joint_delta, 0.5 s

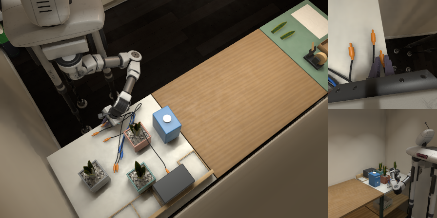R joints -107 66 92 139 80 92 32, 488 66 33, -4 -52 -86, -91 -33 24, 13. Torso joints 662. Base. Camera 1112 162 1465, -39 16 -91, 31 95 4

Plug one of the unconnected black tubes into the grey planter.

R496497512499511496505487 B500500500
